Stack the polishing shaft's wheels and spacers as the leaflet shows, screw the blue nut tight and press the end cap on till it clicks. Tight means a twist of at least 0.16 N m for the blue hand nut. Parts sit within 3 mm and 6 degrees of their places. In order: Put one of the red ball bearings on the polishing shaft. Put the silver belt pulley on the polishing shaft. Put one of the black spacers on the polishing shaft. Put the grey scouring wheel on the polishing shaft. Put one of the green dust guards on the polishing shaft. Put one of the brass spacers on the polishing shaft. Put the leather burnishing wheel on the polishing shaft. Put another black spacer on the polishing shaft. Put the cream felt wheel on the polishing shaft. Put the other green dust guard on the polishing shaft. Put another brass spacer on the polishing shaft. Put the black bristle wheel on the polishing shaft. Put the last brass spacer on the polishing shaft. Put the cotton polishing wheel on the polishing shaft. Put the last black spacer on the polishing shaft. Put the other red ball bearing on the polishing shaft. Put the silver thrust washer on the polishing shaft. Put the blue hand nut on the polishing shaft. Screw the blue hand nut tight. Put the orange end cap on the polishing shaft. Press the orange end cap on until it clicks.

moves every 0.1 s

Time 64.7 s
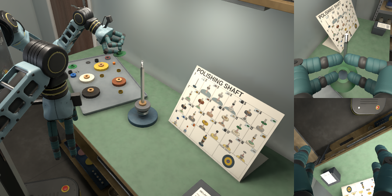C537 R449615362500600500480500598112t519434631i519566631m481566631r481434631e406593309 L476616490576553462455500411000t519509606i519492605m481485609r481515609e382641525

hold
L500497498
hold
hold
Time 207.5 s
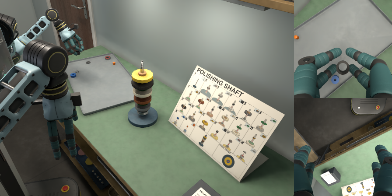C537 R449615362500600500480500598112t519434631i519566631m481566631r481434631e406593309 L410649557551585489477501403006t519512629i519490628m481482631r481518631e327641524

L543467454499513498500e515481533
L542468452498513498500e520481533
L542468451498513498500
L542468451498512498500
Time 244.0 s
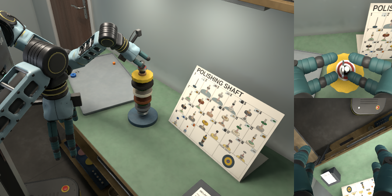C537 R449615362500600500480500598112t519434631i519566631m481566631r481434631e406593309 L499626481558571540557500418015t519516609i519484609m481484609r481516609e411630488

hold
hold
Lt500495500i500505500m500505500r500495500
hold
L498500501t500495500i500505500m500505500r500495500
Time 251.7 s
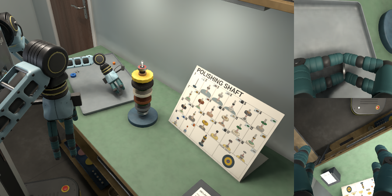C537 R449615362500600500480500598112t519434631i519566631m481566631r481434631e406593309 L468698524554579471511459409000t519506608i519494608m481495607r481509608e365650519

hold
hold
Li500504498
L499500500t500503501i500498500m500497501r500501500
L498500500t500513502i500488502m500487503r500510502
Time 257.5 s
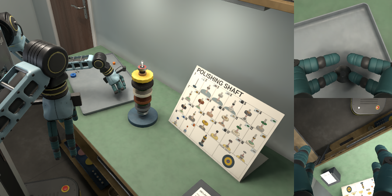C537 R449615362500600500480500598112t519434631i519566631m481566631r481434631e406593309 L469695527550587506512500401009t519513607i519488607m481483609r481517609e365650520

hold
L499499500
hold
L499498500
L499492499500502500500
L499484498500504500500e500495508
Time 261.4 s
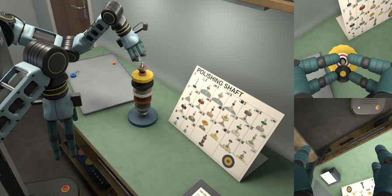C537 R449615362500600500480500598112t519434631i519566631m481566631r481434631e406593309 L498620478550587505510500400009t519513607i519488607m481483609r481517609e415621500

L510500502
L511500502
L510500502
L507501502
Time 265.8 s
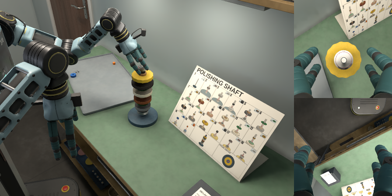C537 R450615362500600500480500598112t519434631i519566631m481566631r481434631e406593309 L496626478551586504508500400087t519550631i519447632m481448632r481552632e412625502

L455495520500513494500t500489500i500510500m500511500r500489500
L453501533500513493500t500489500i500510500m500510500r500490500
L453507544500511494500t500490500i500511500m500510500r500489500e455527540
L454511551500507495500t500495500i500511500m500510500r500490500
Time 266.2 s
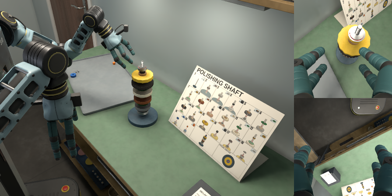C537 R449615362500600500480500598112t519434631i519566631m481566631r481434631e406593309 L479626489559581495492500400057t519535631i519461632m481462632r481538632e401635513

L455514554500504496500t500496500i500504500m500504500r500496500
L456516554500501497500i500505500m500504500r500496500
L457517554500499498500t500493498i500509498m500509498r500491498
L457517553500498499500t500499500i500503500m500503500r500497500
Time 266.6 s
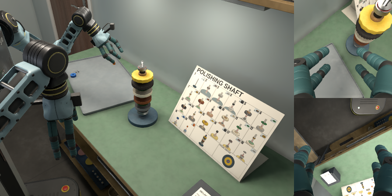C537 R449615362500600500480500598112t519434631i519566631m481566631r481434631e406593309 L465631507562578494491499400045t519530630i519469631m481469631r481531631e381642523

L456517553501497499500
L455518553501496499500i500498500m500498500r500502500
L455518553501495498500
L454518552500494498500
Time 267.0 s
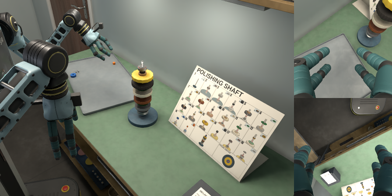C537 R449615362500600500480500598112t519434631i519566631m481566631r481434631e406593309 L450637525565576496495500400048t519532631i519468631m481468631r481532631e361646526

L454518551500493499500
L453519549501493499500
L452520548501492500500
L451522547501491499500
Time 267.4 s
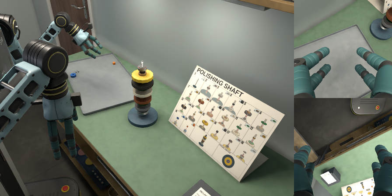C537 R449615362500600500480500598112t519434631i519566631m481566631r481434631e406593309 L435643541566575501503499400048t519532631i519468631m481468631r481532631e343649521

L449523546501490499500
L449524544501489499500
L449526542501489499500
L449529540501488499500
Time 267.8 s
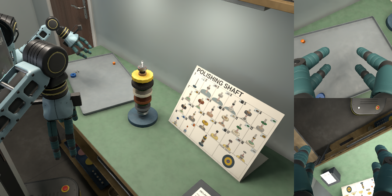C537 R449615362500600500480500598112t519434631i519566631m481566631r481434631e406593309 L418651556567574509514500401048t519532631i519468631m481468631r481532631e331650511

L449532538501487499500
L449536535501485499500
L450541532501484499500
L453546527501483499500
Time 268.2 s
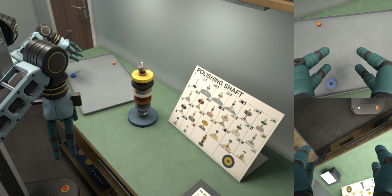C537 R449615362500600500480500598112t519434631i519566631m481566631r481434631e406593309 L402663568566572521530500405048t519532631i519468631m481468631r481532631e325650499

L458551522501482499500
L465550516501482499500
L474545510501484499500
L483534505501489499500
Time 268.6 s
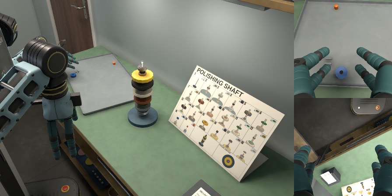C537 R449615362500600500480500598112t519434631i519566631m481566631r481434631e406593309 L391679573562571534548500412048t519532631i519468631m481468631r481532631e324651487

hold
hold
hold
L499501500500499500500
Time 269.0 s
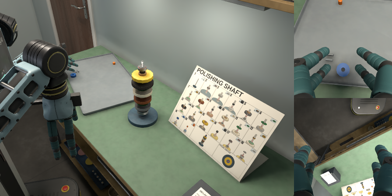C537 R449615362500600500480500598112t519434631i519566631m481566631r481434631e406593309 L389683573561570536551500414048t519532631i519468631m481468631r481532631e325651484

hold
hold
L500509500500503500500
L500518501500506500500
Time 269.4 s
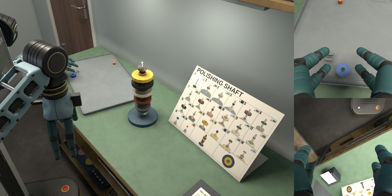C537 R449615362500600500480500598112t519434631i519566631m481566631r481434631e406593309 L390684573562570535550500413048t519532631i519468631m481468631r481532631e325651484

L500525501500507500500
L500527501500506500500
L500524500500504500500
L499519499
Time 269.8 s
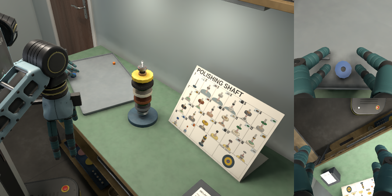C537 R449615362500600500480500598112t519434631i519566631m481566631r481434631e406593309 L390693573564570531544500410048t519532631i519468631m481468631r481532631e325652486

L499511499
hold
L499502500
hold
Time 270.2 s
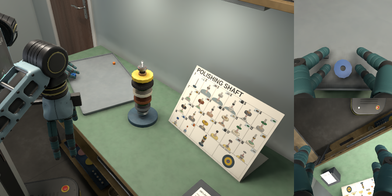C537 R449615362500600500480500598112t519434631i519566631m481566631r481434631e406593309 L390695573564570531544500410048t519532631i519468631m481468631r481532631e326652486

hold
Lt500494500i500506500m500506500r500494500
L499501500t500498500i500502500m500502500r500498500
Lt500495499i500508499m500508499r500492499
Lt500491498i500514497m500514497r500486497
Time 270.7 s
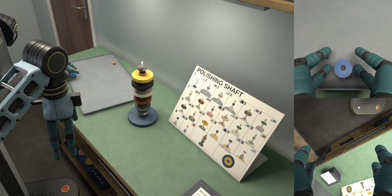C537 R449615362500600500480500598112t519434631i519566631m481566631r481434631e406593309 L390695573564570531544500410042t519529631i519471631m481471631r481529631e326652486

Lt500488497i500517496m500518496r500482496
L500500500t500489497i500515496m500516496r500485496
L500496500t500492498i500510497m500515496r500485496
L500492500m500515496
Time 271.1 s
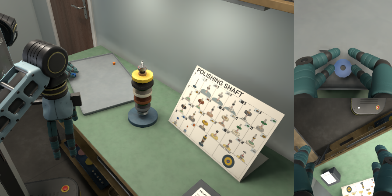C537 R449615362500600500480500598112t519434631i519566631m481566631r481434631e406593309 L390695573564570531544500410010t519515628i519489627m481477630r481523630e326652486

L499485501t500498500i500502500
L500478500
L504467495500500501500
L510459487499501502500t500507503i500489504m500502501r500497501
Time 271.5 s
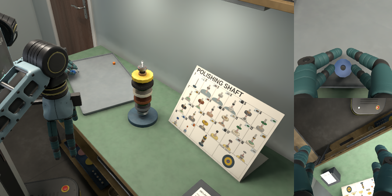C537 R449615362500600500480500598112t519434631i519566631m481566631r481434631e406593309 L390688573564571531544500410007t519513628i519491627m481478630r481523630e324651486

L520453478499504502500i500489504m500503501
L529452471499508502500r500496501
L537455467499512501500m500505500r500495500
L542459465499515501500i500498501r500494499
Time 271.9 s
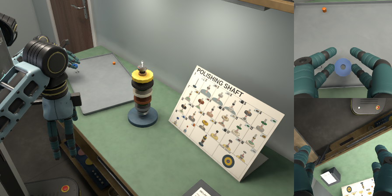C537 R449615362500600500480500598112t519434631i519566631m481566631r481434631e406593309 L399672564563573526537501407023t519520631i519481630m481477632r481524632e324651488

L545464463499517500500m500506499
L547466462500518500500m500507498r500493498
L548468461500519499500
L549469461500519499500m500508498r500492498
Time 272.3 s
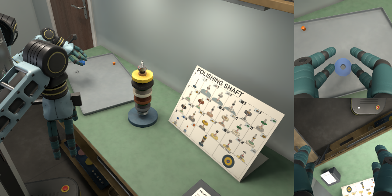C537 R449615362500600500480500598112t519434631i519566631m481566631r481434631e406593309 L414661551567573513519501402025t519520631i519479631m481477632r481523632e328652496

L549469461499519499500
L549469461499518499500m500509498r500491497
L548469461499518498500
L548469461500518498500r500490497
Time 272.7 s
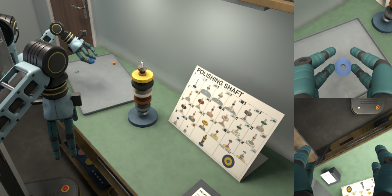C537 R449615362500600500480500598112t519434631i519566631m481566631r481434631e406593309 L431651538568573499498500400025t519520631i519479631m481477632r481523632e338653508

L547468460500517498500m500510497r500490497
L547467460499516498500
L546466460499515498500m500511497r500489496
L546466460499514498500m500511497
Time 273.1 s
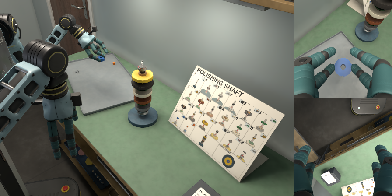C537 R449615362500600500480500598112t519434631i519566631m481566631r481434631e406593309 L448640524568572486480500402025t519520631i519479631m481477632r481523632e355651518

L546466460499513498500m500512497r500488496
L546466459499512498500m500512496
L545466458499511498500r500487496
L545467458500510498500m500513496
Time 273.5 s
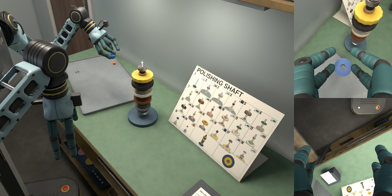C537 R449615362500600500480500598112t519434631i519566631m481566631r481434631e406593309 L464629510566571476466500406025t519520631i519479631m481477632r481523631e375646523

L545468457500510499500
L545469456500509499500m500514496r500486496
L546472455499508499500
L547476454499506498500r500485496
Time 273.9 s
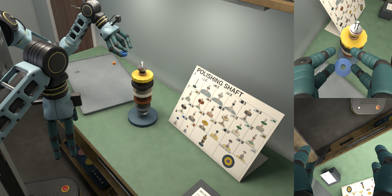C537 R449615362500600500480500598112t519434631i519566631m481566631r481434631e406593309 L479619496563571470457500410025t519520631i519479631m481478632r481523631e394637520

L547483455499505498500m500515496
L545489456500504499500m500515495
L537495464500503499500r500484495
L527499472500502499500m500516495
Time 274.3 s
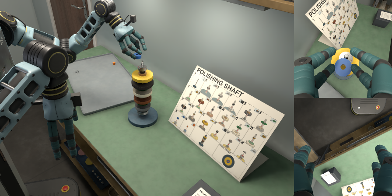C537 R450615362500600500480500598112t519434631i519566631m481566631r481434631e406593309 L495615481561571466452500412025t519520631i519479631m481478631r481523632e407628511

L515501484r500483495
hold
L501500499m500517494
Lr500482494
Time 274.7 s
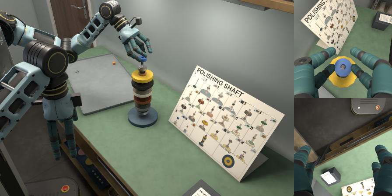C537 R449615362500600500480500598112t519434631i519566631m481566631r481434631e406593309 L499615477562571465451500413025t519520631i519479631m481478631r481522632e409627509

hold
Lm500518494r500481494
L498501501
L498502502r500481493
L497502503r500480493
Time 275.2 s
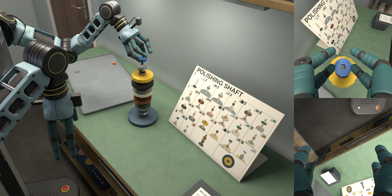C537 R450615362500600500480500598112t519434631i519566631m481566631r481434631e406593309 L499616477562571465451500413025t519520631i519479631m481478631r481522632e409627509

L497503502m500519493
L498503502
L498503501r500479492
L499503501m500520493
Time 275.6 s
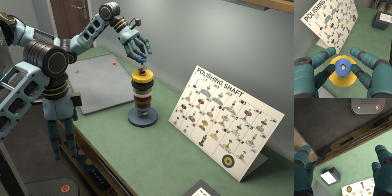C537 R449615362500600500480500598112t519434631i519566631m481566631r481434631e406593309 L499617477562570465451500413025t519520631i519479631m481478631r481522632e408628509

hold
L499502501r500478492
Lm500521493
hold
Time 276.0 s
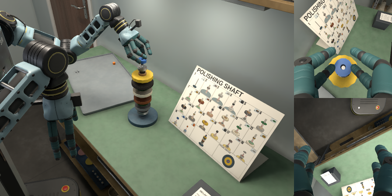C537 R449615362500600500480500598112t519434631i519566631m481566631r481434631e406593309 L499618477562570465451500413025t519520631i519479631m481478631r481522632e408629509

Lr500477491
hold
Lm500522492
L498502500r500476491
L498505500
L498507501m500523492
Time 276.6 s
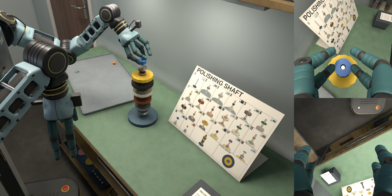C537 R450615362500600500480500598112t519434631i519566631m481566631r481434631e406593309 L499619477562571465451500413025t519520631i519479631m481478631r481522631e407629509

L499507501r500476490
L499507501m500523491
L499506501m500524491r500475490
hold
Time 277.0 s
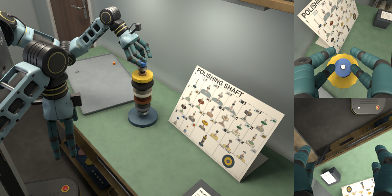C537 R449615362500600500480500598112t519434631i519566631m481566631r481434631e406593309 L499621477562570465451500413025t519520631i519479631m481478631r481522631e406630509

hold
L499501501r500474490
Lm500525490
Lr500474489
Lt500507500i500494500m500519492r500480491
Lt500512500i500488500m500513494r500486493
